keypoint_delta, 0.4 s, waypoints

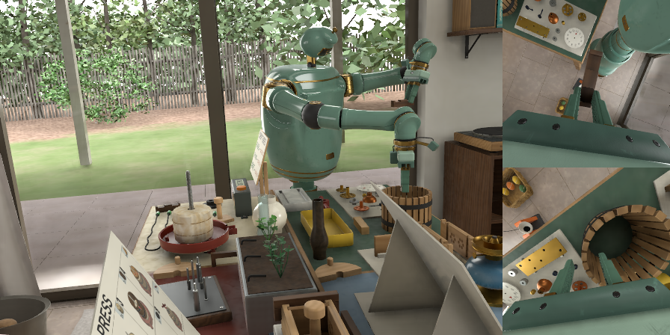R 464 418 1420, 0 100 0, -24 0 -97, 46. L 638 193 1906, -33 94 -9, -26 0 97, 21. Base. Camera 1332, -2 22 98, 100 7 0

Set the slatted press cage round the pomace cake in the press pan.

R500506500500501500500501500 L500500500505500480495500520 B500500500
